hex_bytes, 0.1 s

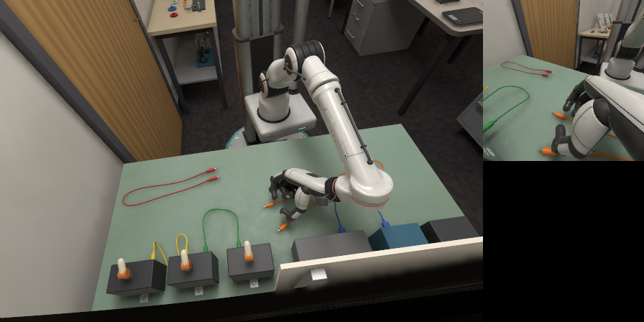R 50 711 305, -52 82 -24, -39 1 92, 21, tips 24 35 156, 25 92 157, 9 62 105, -14 57 94, -30 56 85. Base. Camera 748, -8 82 56, 100 9 0

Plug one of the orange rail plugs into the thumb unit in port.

7D281D8057D07FC847E5F7FC80F805800800800800800800800800800800800800800800800
